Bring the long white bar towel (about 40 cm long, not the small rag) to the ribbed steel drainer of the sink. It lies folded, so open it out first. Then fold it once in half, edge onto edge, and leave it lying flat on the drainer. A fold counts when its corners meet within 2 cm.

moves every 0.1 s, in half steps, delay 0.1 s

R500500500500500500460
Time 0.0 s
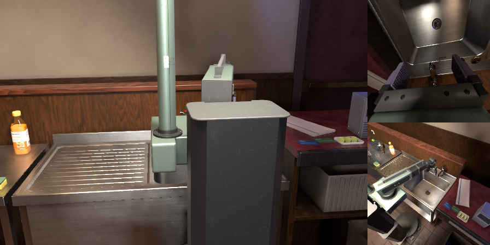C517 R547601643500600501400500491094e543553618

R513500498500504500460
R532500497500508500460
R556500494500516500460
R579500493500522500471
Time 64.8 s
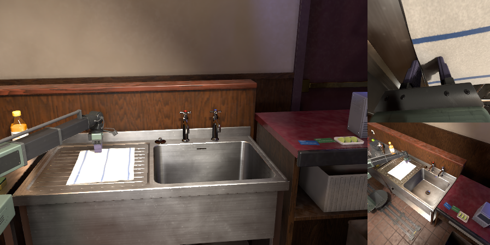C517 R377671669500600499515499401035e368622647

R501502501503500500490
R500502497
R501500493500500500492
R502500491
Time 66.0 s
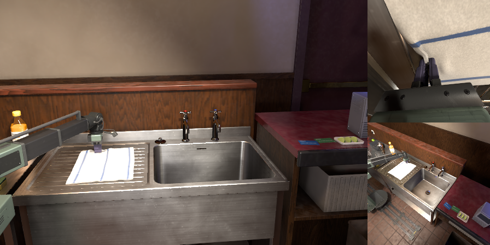C517 R378671665500600500516500401007e369622642

hold
hold
R501502496506500500500
R503500494514502502500
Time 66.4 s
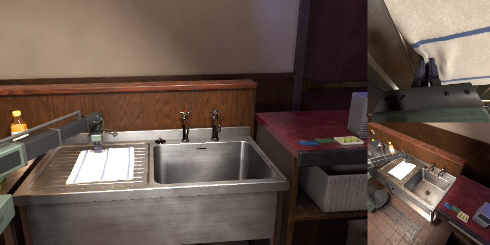C517 R378671665499600502516502401007e369622641

R502498491524502503500
R502496489530500503500
R502492486533500502500
R502488486534500504500
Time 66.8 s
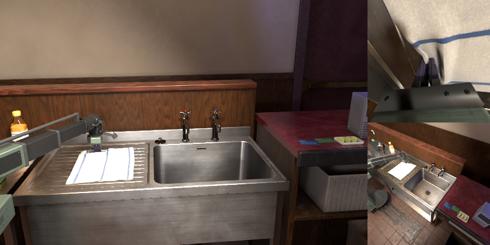C517 R379670662497597523515523404006e370622629

R502482483536500505500
R500478482536500505500
R502476480534500504500
R502474477531500504500
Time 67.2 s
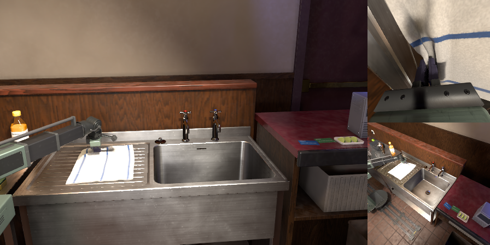C517 R379665658493588547514547413005e371622613

R505482461521500503500
R507492444510500501500
R508498434
R507500432
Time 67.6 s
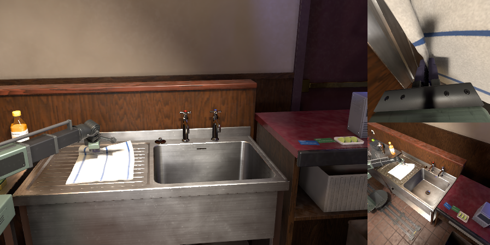C517 R380663647492583556513556418005e371622599

R507500432
R507500432
R509500433
R509500433501500501500
